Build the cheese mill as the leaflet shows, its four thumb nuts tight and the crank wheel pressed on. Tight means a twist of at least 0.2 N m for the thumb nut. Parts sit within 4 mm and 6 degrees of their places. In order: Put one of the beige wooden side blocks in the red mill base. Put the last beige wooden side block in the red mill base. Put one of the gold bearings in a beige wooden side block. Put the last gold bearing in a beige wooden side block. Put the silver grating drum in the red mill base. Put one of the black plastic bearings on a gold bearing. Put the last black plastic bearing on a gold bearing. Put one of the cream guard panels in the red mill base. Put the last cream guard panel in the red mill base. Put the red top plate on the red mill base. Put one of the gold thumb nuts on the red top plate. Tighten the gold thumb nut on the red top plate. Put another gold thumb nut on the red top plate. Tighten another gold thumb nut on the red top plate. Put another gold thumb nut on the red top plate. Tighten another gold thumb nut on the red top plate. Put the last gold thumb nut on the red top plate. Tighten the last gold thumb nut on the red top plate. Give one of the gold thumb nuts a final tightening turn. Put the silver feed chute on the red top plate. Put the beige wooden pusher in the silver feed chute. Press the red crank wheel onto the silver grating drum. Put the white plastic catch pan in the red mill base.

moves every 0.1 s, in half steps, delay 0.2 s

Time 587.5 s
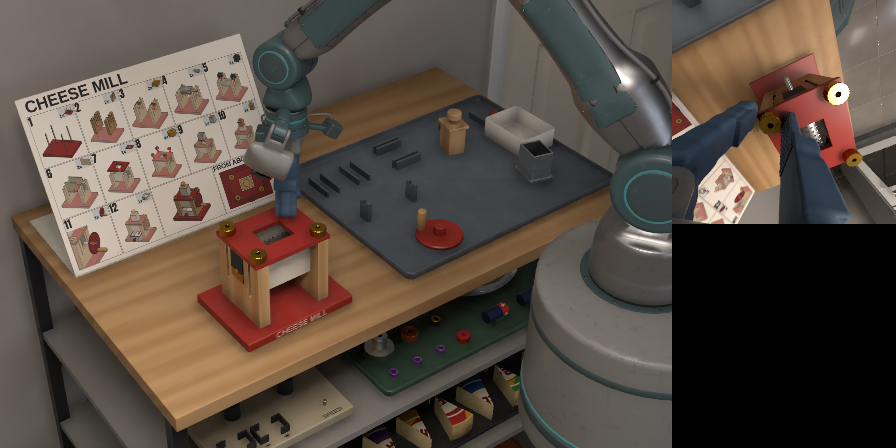C536 R485755607500599490508490401034e553629587

R513498505501422498500
R512498507501422498500
R512498507500420500500
R509496508500420500500
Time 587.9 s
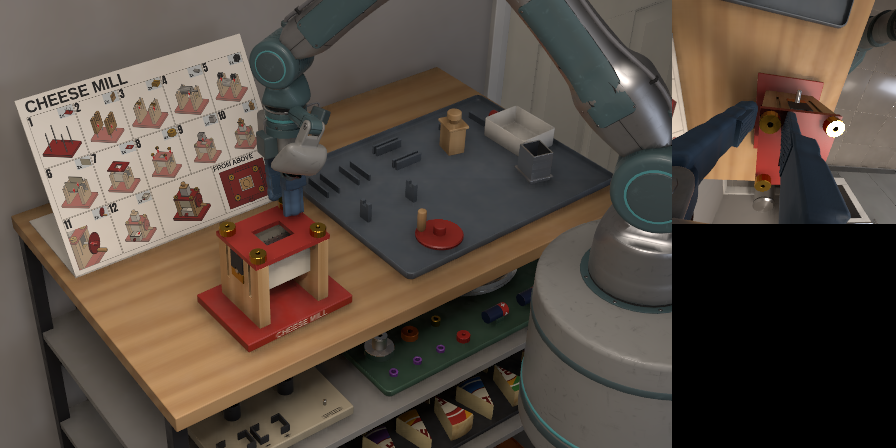C536 R487755608506599492560490420034e552629587

R508498509500422500500
R506498508500422500500
R505498511500422500500
R504498511500422500500
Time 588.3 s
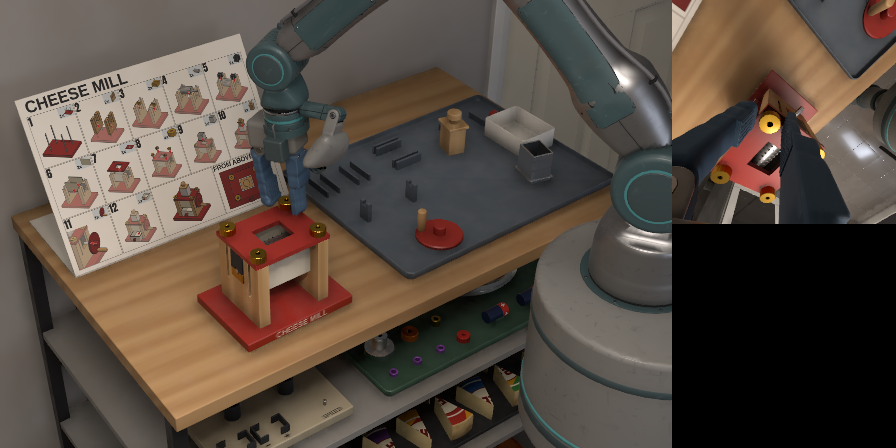C536 R489755610510599496593490466034e552630587

R502498512500422500500
R500498510500422500500
R497496508502422500500
R496496507502420500500
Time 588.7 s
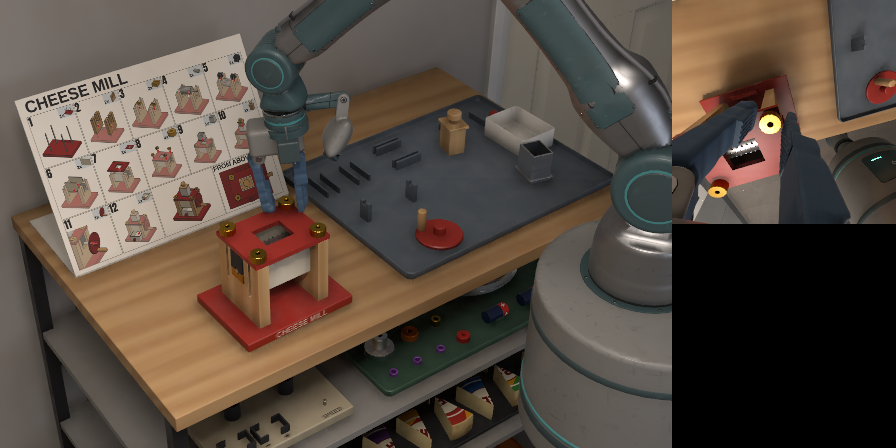C536 R489755612510599501597489522034e551630586

R493496506502420501500
R494498506500426500500
R497498503500454500500
hold
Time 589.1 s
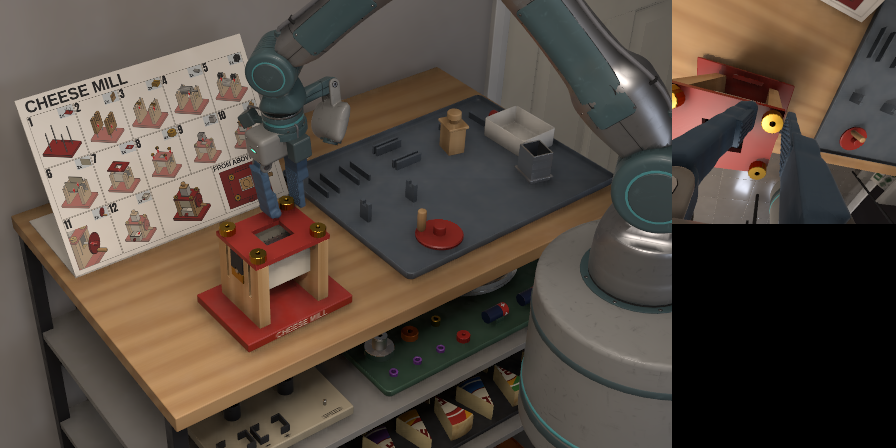C536 R487755614508599507570489571034e551629585

hold
hold
hold
R503498497500500500492
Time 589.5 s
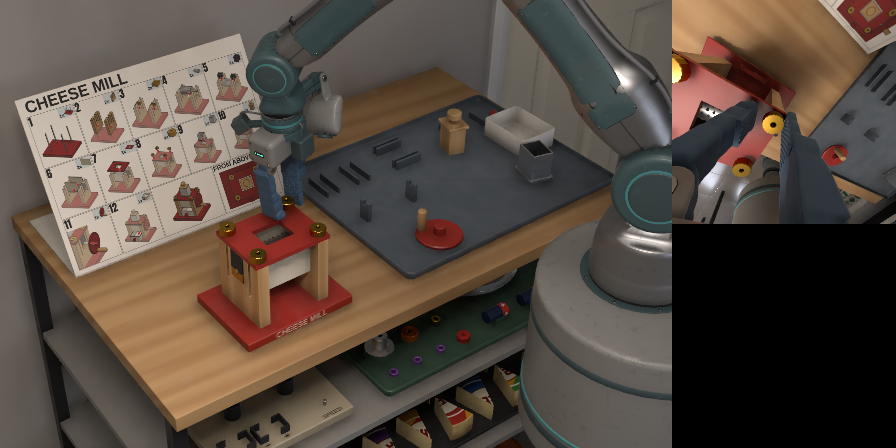C536 R487755614507599508560489580034e551629585

hold
hold
hold
R502498499500500500490
R502498499500500500474
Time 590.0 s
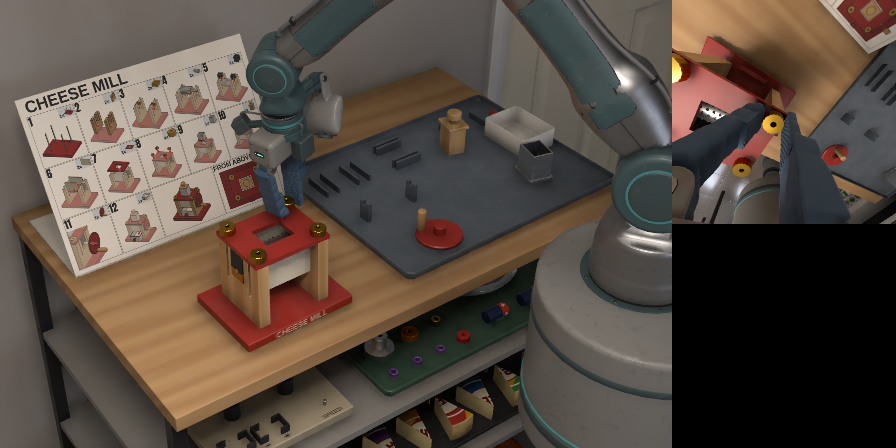C536 R487755614507599508559489580026e551629585

hold
hold
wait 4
R505498496500524500500
R508498494500550500500
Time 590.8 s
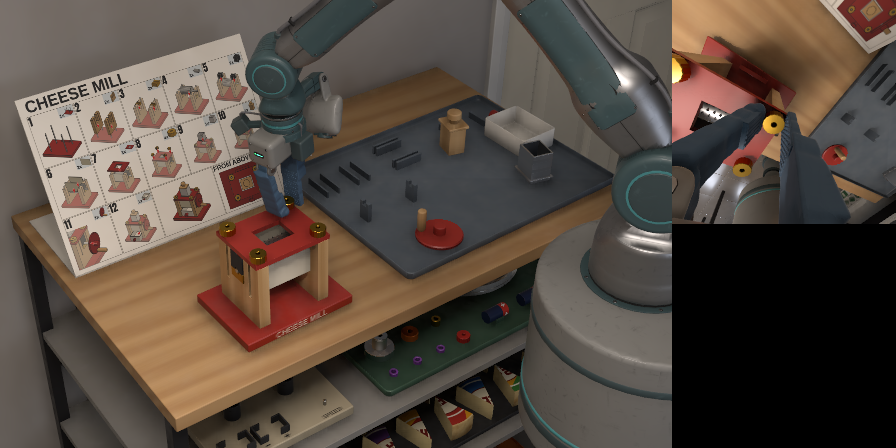C536 R487755614507599508559489580025e551629585

R507498493500564500500
R507498492500564500500
R507496493500564500500
R506496492500562500500
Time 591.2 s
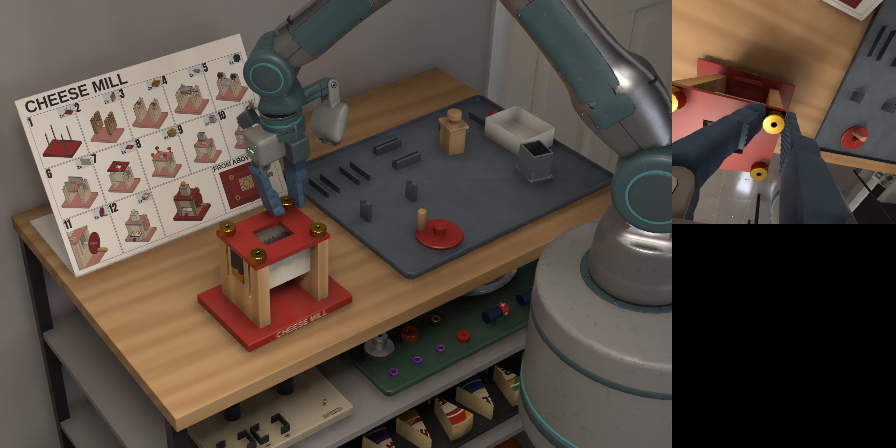C536 R488755613510599505586489550025e551630586

R505496491500562500500
R504496493500562500500
R503496492500564500500
R502496492500564500500
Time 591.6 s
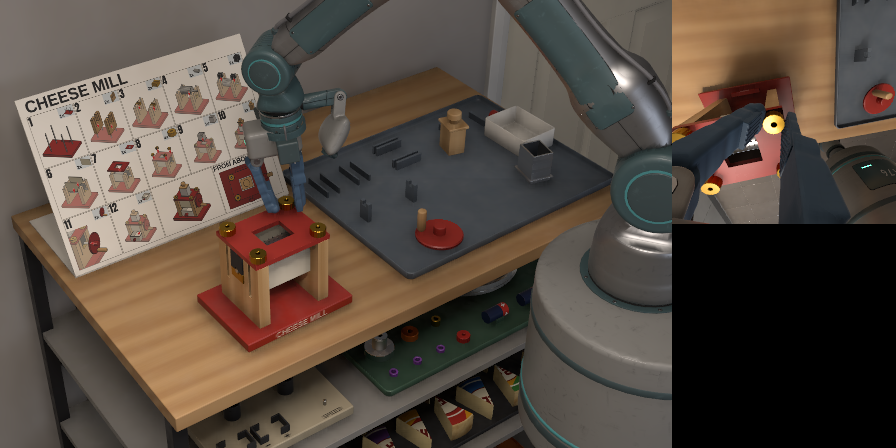C536 R488755611511599500599489507025e551630586

R501496492500562500500
R500496492500562500500
R499496492500562500500
R499496494500564500500
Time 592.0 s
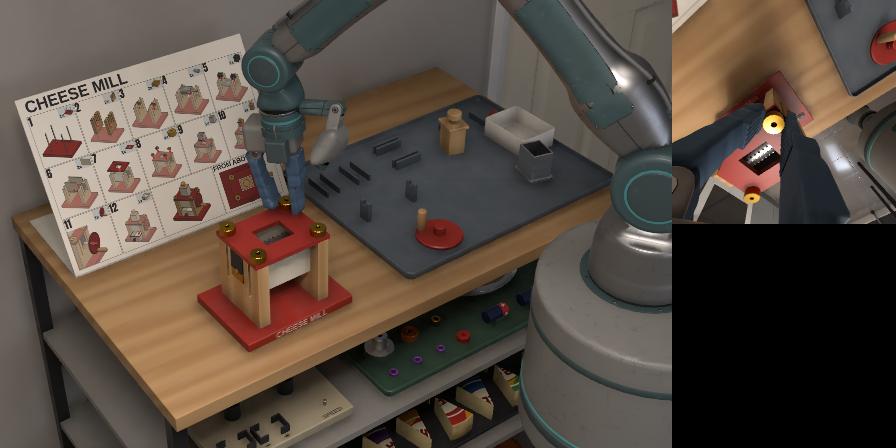C536 R488755610510599495592489462025e551630587

R499496494500564500500
R498496494500562500500
R497496494500562500500
R497496495500562500500
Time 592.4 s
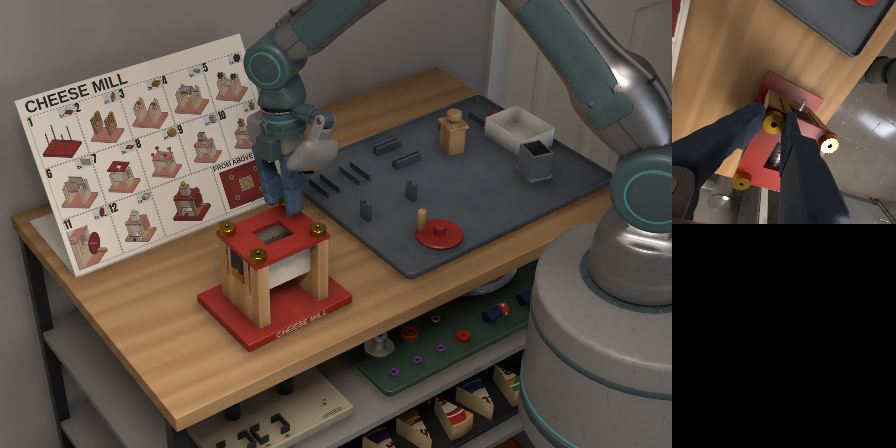C536 R487755608507599492566489425025e551630588

R496496495500564500500
R495496496500564500500
R494496498500562500500
R496496499500562500500
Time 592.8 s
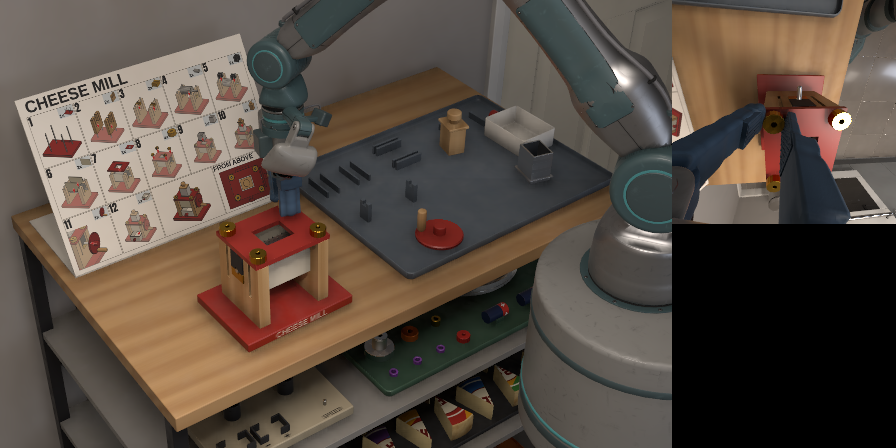C536 R485755608503599490525489404025e552630588

R496496500500564502500
R496496500500564502500
R496496500500562500500
R498496499500562500500
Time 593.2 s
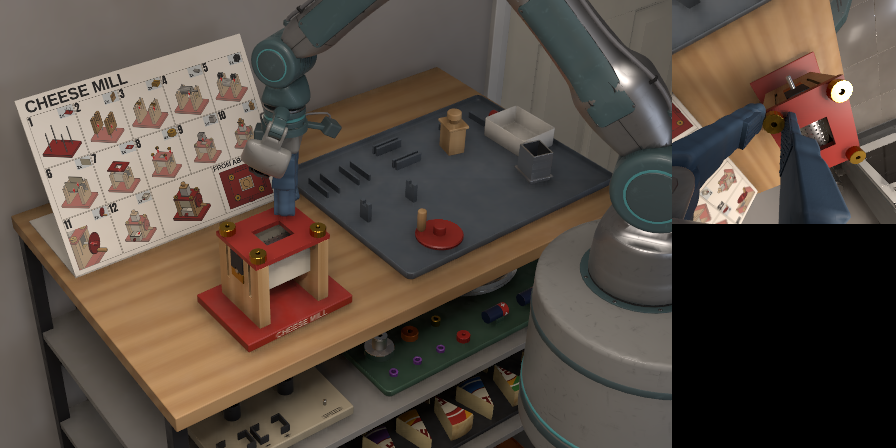C536 R484755608497599490480489403025e553629588

R497496499500562500500
R498496501498564501500
R497496502498564501500
R497496503498562501500
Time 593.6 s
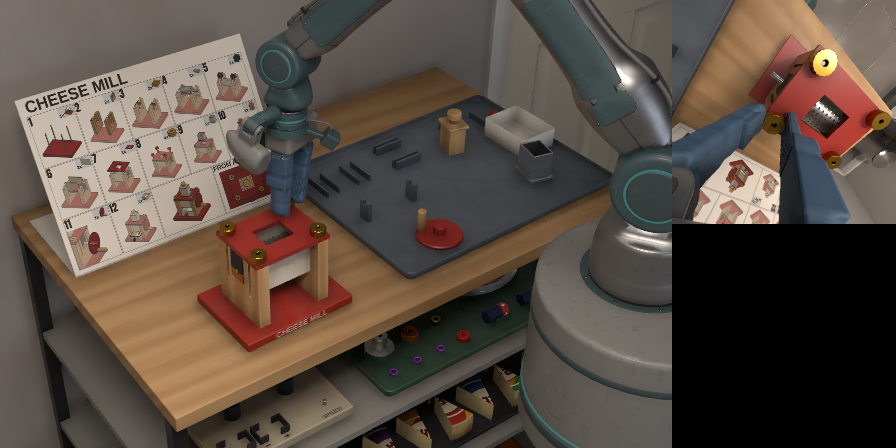C536 R482755609493599492439489421025e554628587

R497496503500562500500
R499496504500564500500
R500496504500564500500
R500496504499562502500
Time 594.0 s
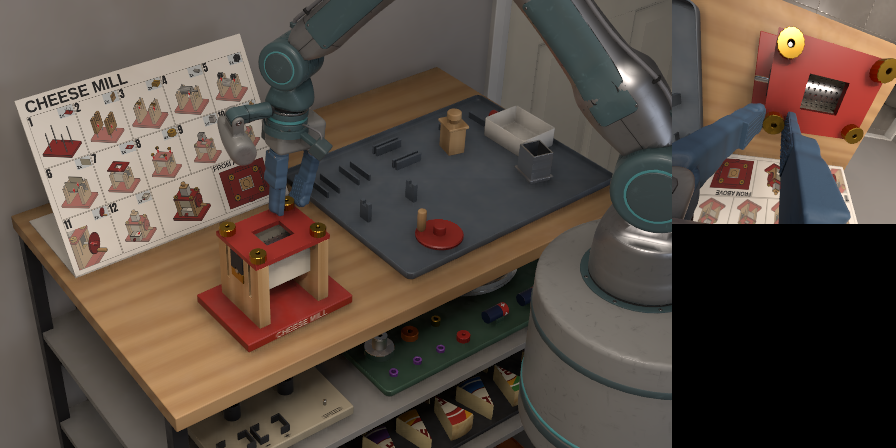C536 R482755610491599495411490456024e554627587

R501496504501562503500
R501496504500564502500
R504496504500564500500
R504496504500560500500
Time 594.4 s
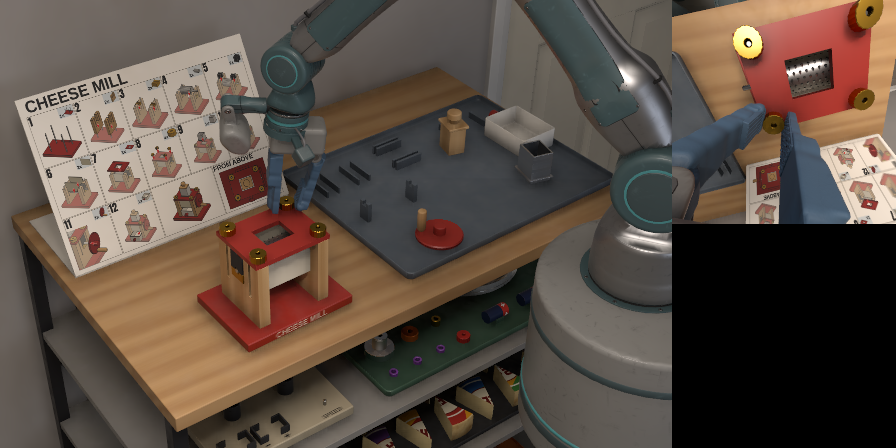C536 R481755611489599500401489500024e555627586

R505496503500546500500
R504496501500530500500
R503496501500522500500
R503496501500520500500
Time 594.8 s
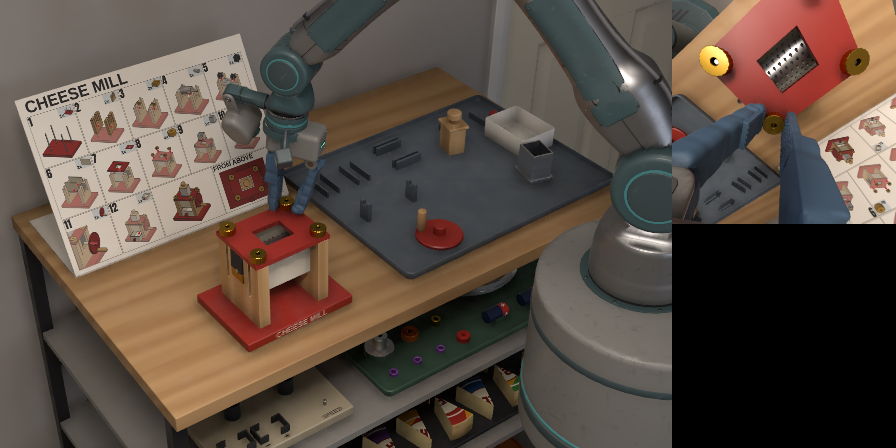C536 R481755612490599504406489533024e555627585

R503496501501520502500
R503496501501524502500
R504496503500538500500
R505496504500552500500
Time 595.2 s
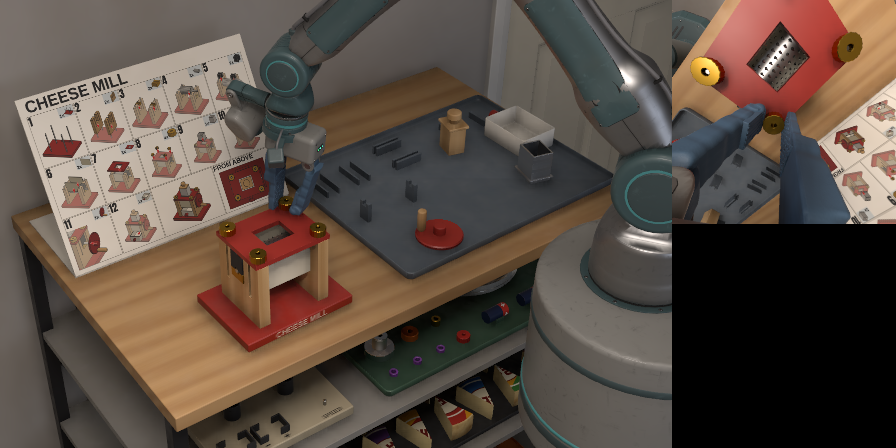C536 R482755613491599506413489548024e554627585

R506496505500560500500
R507496505501560502500
R507496504501548501500
R506496502500532500500
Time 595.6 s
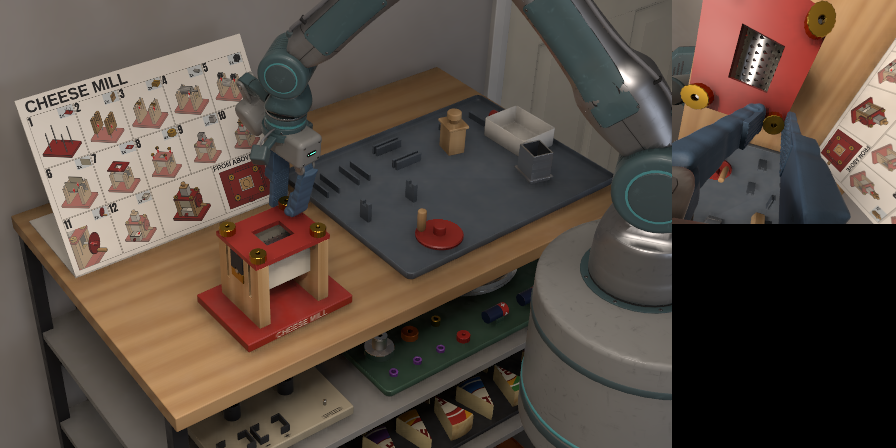C536 R482755614494599509439489578024e554627585

R504496500500522500500
R504496500500520500500
R504496500500520500500
R506496501500524500500
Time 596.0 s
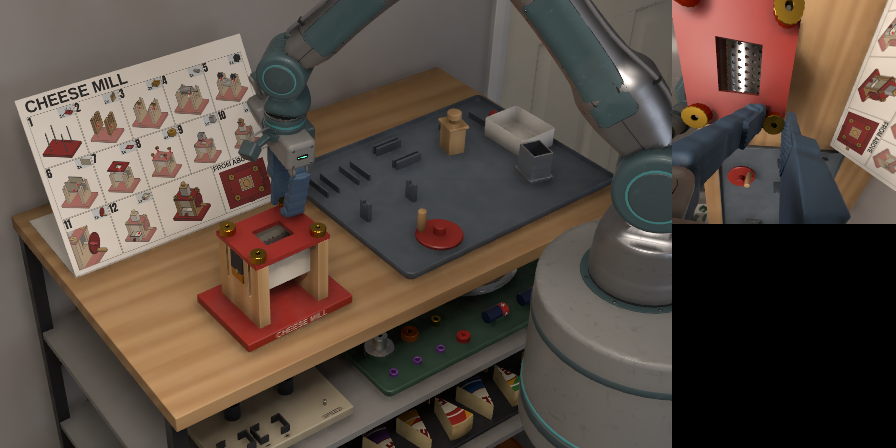C536 R483755614496599510455489589024e553627585

R508496501502538501500
R510496501502550501500
R508496500500536500500
hold
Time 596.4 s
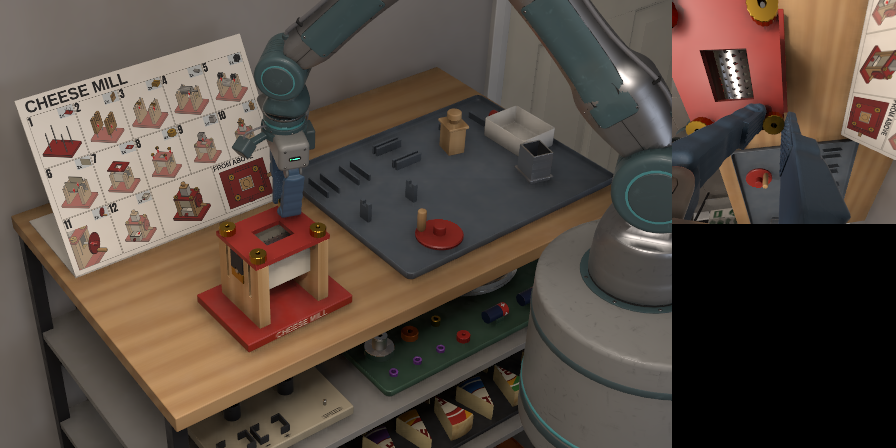C536 R484755615498599511480489597024e553628584

hold
R504496500500500500515
R504496500500500500510
hold
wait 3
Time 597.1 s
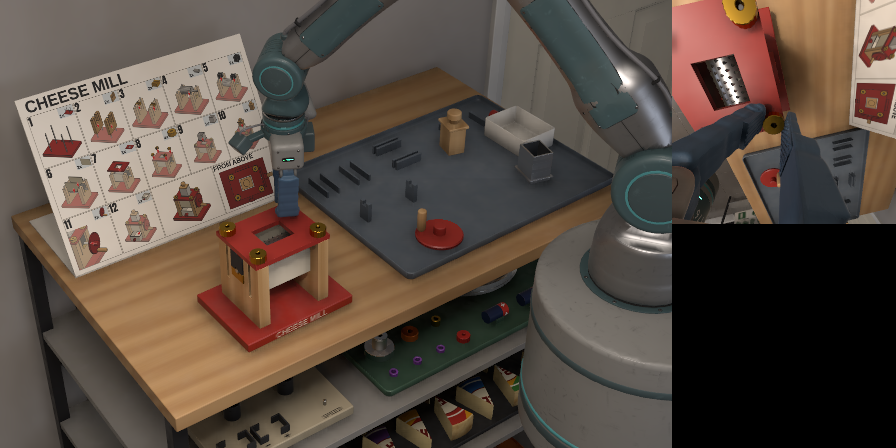C536 R484755615499599511486489598024e553628585

hold
R502498500
R502498504500494500500
R498498504500468500500
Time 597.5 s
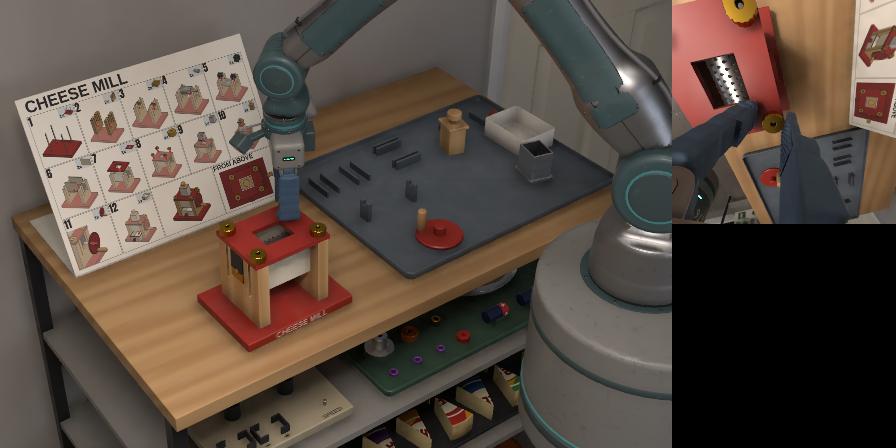C536 R484755615499599511486489598034e553628585

R494498499500438502500
R493496495500422502500
R494496494500420500500
R493496492500420500500
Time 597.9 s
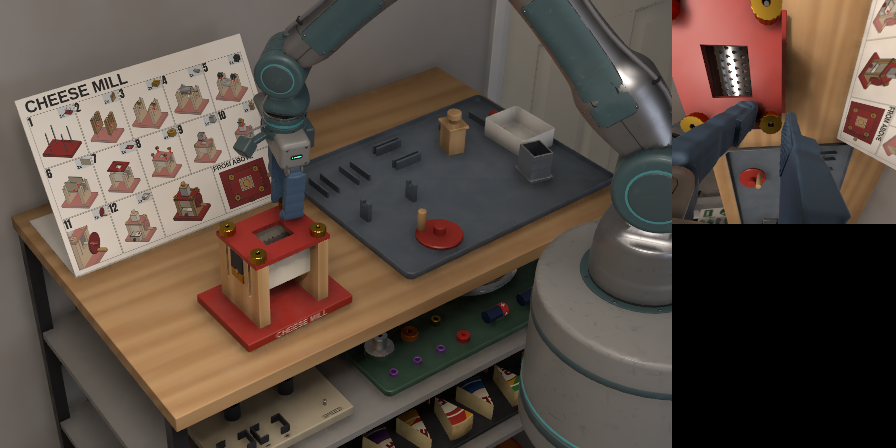C536 R483755615495599509451489587034e554627585

R493498490500420500500
R496498490501420501500
R497496490501420502500
R500496488500420500500
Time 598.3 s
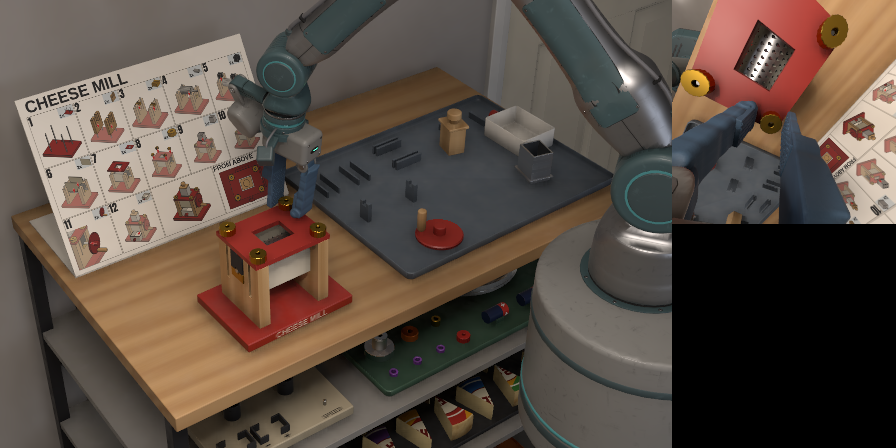C536 R481755613491599506412489546034e554627585

R501496487498420501500
R501498485498420500500
R503498488500420500500
R505498488500420500500
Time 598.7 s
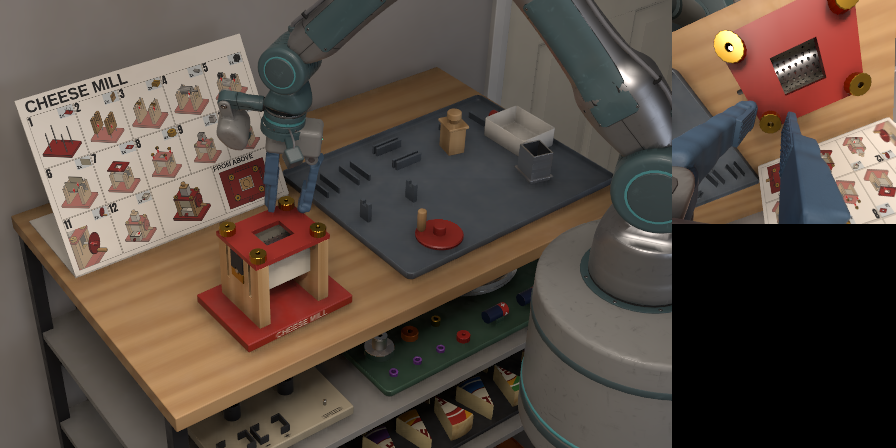C536 R480755611489599499401489490034e554627586

R507498487498420500500
R509498488497420501500
R510498490499420502500
R513496492500420500500
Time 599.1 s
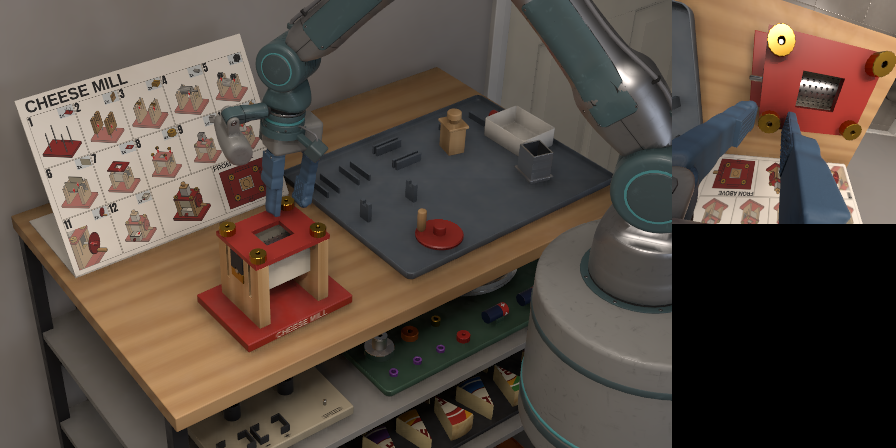C536 R481755608491599493422489438034e554628587

R514496491500420500500
R515496494500420500500
R516498496500420500500
R515498499500420500500
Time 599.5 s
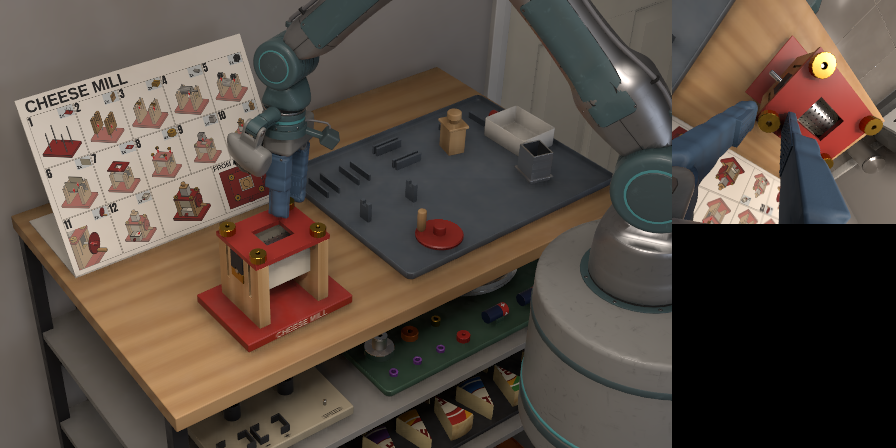C536 R483755607496599490469489405034e553628587

R514496499500422500500
R514496501500422500500
R516498503500420500500
R513498505500420500500
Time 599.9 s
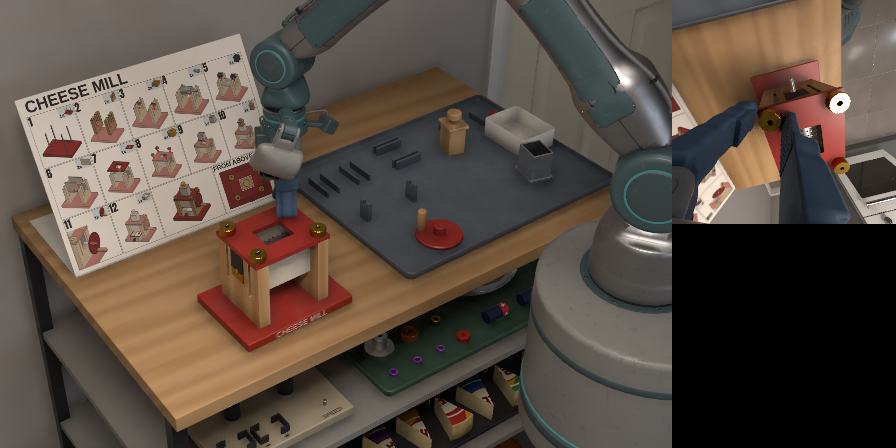C536 R485755607502599489526489404034e552629587

R512498507501420498500
R511498509501420498500
R511498509500420500500
R511496509500420500500
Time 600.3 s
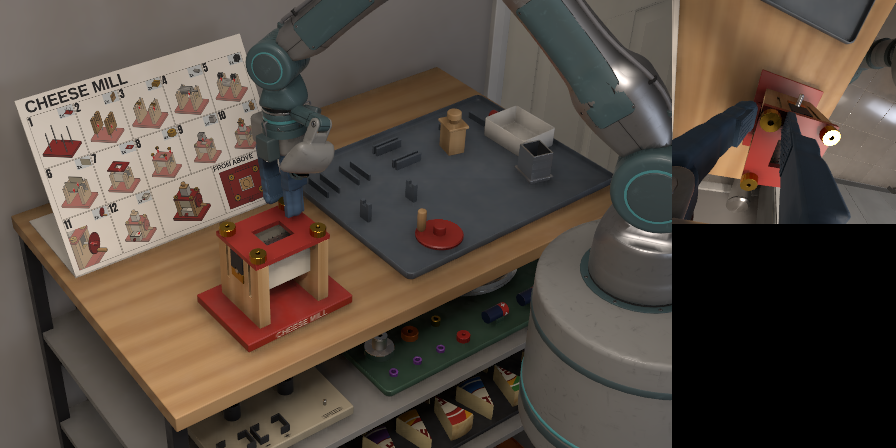C536 R487755608508599493574489434034e551630587

R510496510500420500500
R506496512500420500500
R504498511500422500500
R502498512500422500500
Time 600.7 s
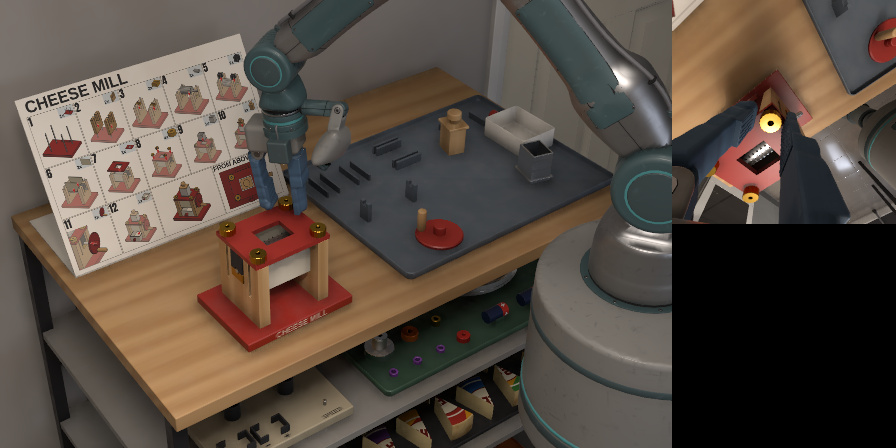C536 R489755610511599498598489486034e551630587

R502498510500420500500
R499498510502420500500
R498498508502420500500
R494498504502420501500
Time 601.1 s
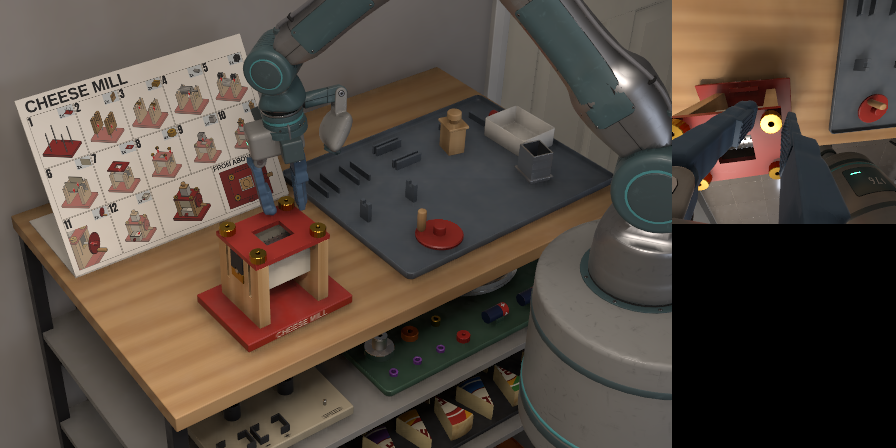C536 R488755613511599504590489542034e551630586

R493498503500426500500
R496498502500452500500
hold
hold
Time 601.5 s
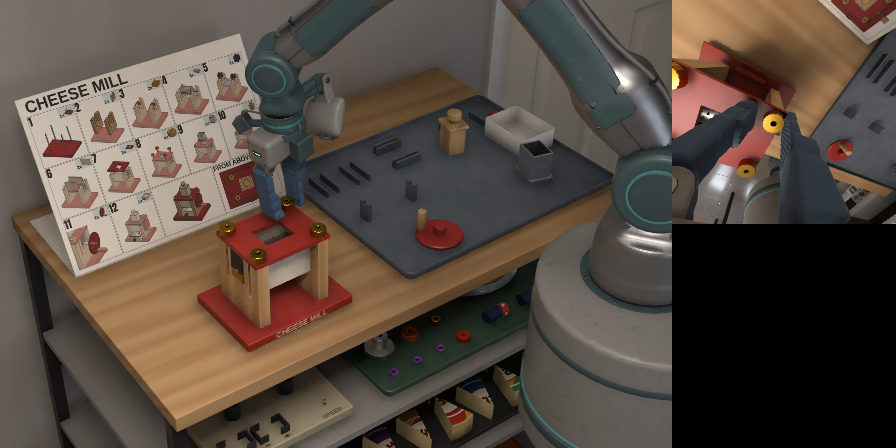C536 R487755614507599508560489579034e551629585

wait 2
R503496497500500500492
R500496497
hold
R500498497
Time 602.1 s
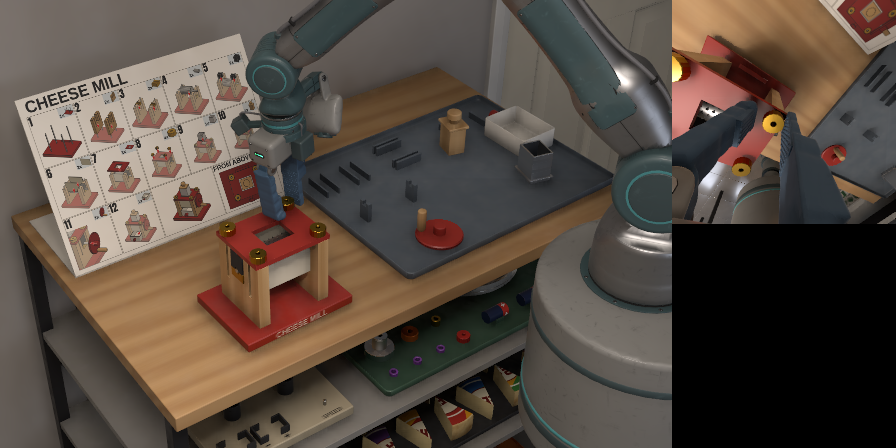C536 R487755614507599509559489580025e551629585

R500498497500502503474
hold
hold
hold
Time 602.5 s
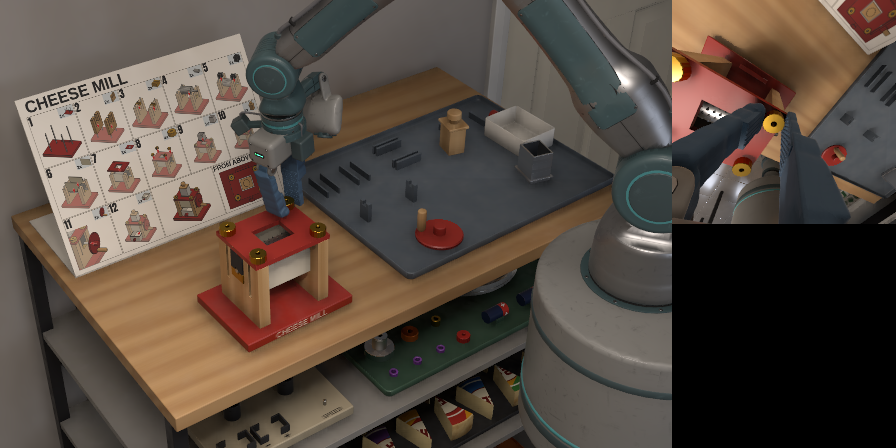C536 R487755614507599509559489580025e551629585

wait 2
R505498496500526500500
R506498495500552500500
R507498493500564500500
R505498494500564500500
R505498493500564500500
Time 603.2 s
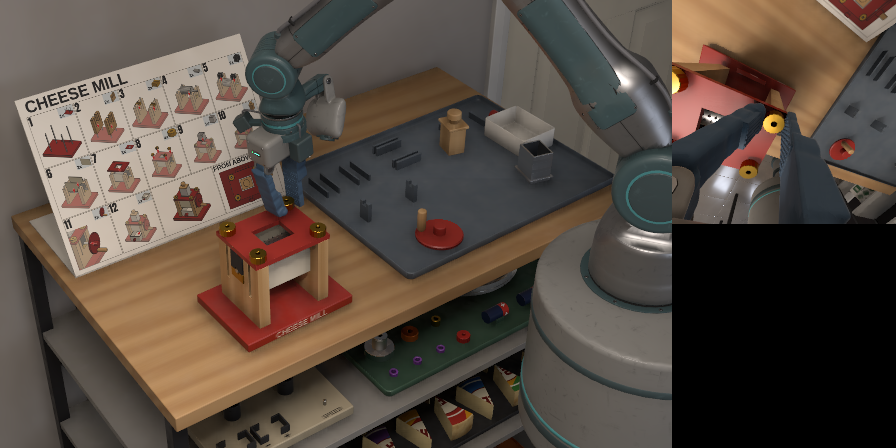C536 R487755613509599507576489564025e551630585

R504498493500564500500
R503498493500564500500
R502498492500564500500
R501498492500564500500
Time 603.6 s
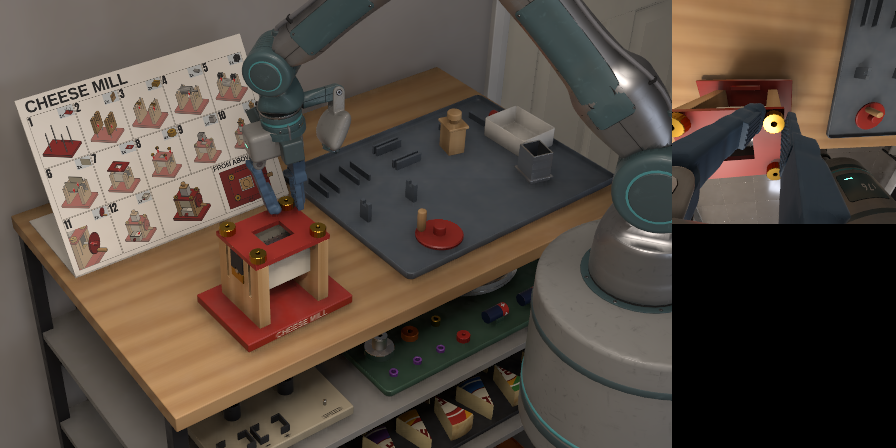C536 R488755612511599502596489524025e550630586

R500498492500564500500
R499498492500564500500
R498498492500564500500
R499498492500564500500
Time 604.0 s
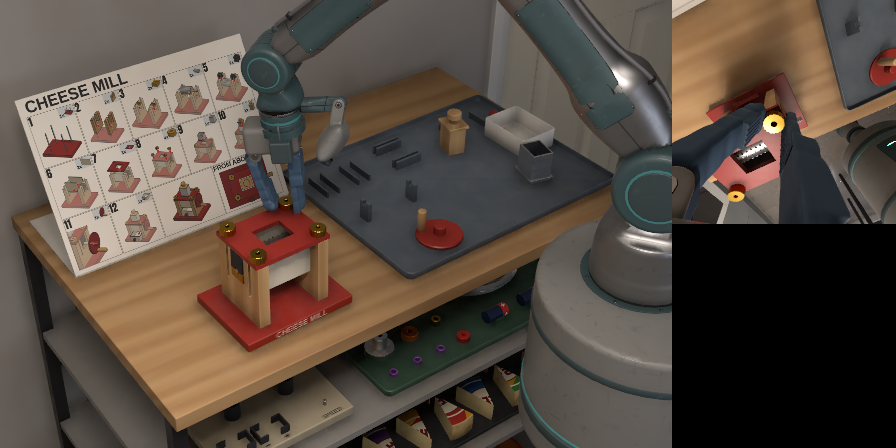C536 R488755610511599498597489479025e550631587

R499498492500564500500
R498498492500564500500
R497498492498564501500
R497498494499564501500
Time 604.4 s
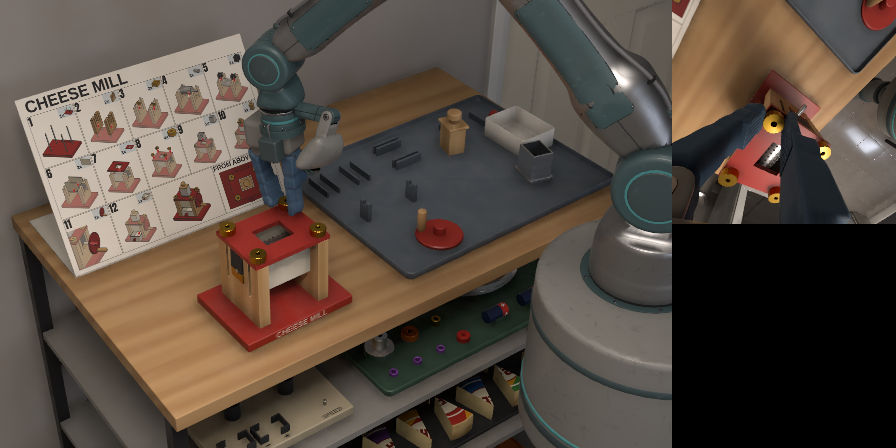C536 R487755609509599493578489438025e551630588

R497498495500564500500
R498498496500562500500
R497498496500562500500
R497498497500562500500
